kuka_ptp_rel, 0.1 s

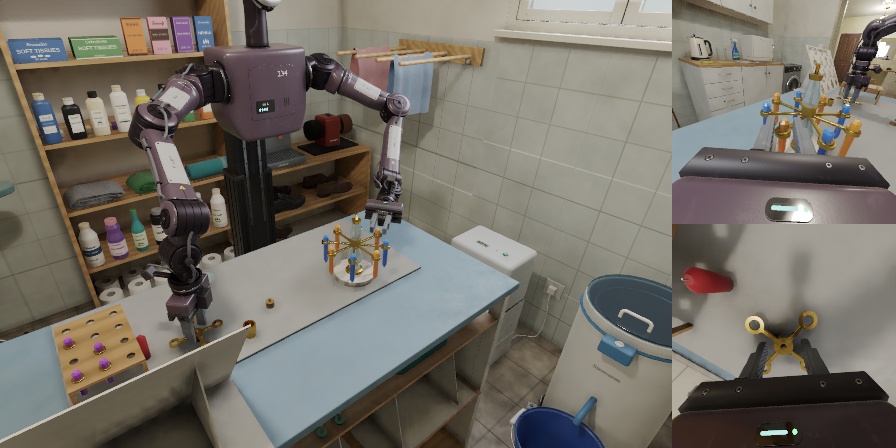R joints 83 43 -117 42 -64 19 -130, 562 -483 859, -1 0 -100, -70 71 1, 48. L joints 58 46 -108 85 33 15 -110, 587 54 946, 59 -80 -8, -80 -60 0, 25. Torso joints 790. Base. Camera 1290 -660 1521, -68 54 -49, 62 79 1

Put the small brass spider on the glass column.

R: PTP_REL {A1 -0.14, A2 -0.27, A3 -0.10, A4 -0.49, A5 0.06, A6 0.24, A7 -0.12}
L: PTP_REL {A1 0.00, A2 -0.02, A3 0.01, A4 -0.05, A5 -0.01, A6 0.02, A7 0.03}
